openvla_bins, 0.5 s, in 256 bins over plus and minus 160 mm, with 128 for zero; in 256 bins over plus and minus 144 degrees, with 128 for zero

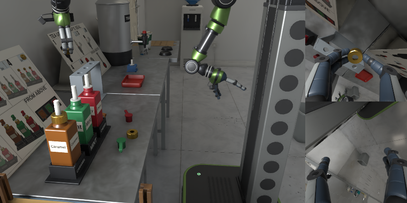R 395 -49 1284, 68 64 36, -62 23 75, 126, tips 0 -75 146, 12 74 147, -12 74 147. L -338 -208 996, 2 91 40, -42 -36 83, 28, tips 0 22 145, 12 -23 146, -12 -23 146. Base. Camera 1217, -2 -91 -41

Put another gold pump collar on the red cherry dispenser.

129 128 125 128 128 128 255 128 128 128 128 128 128 128 128 128 129 129 125 128 128 128 27 128 128 128 128 128 128 128 128 128 75 215 128
